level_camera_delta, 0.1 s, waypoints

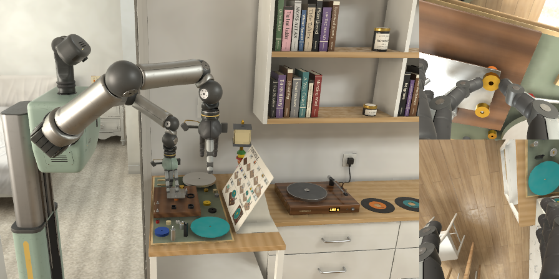R 8 501 1278, 0 100 0, -3 0 100, 126, tips 0 -75 145, 23 74 147, 0 74 147, -23 74 147. L -186 869 1881, -2 100 -3, -27 2 96, 19, tips 0 21 145, 23 -84 143, 0 -15 147, -23 -84 143. Base. Camera 954, 1 32 95, 100 -2 0

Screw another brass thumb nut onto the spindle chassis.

R500500500500500500500 L500504501499500499485t500495498i500501500m500507498r500501500 B500500500
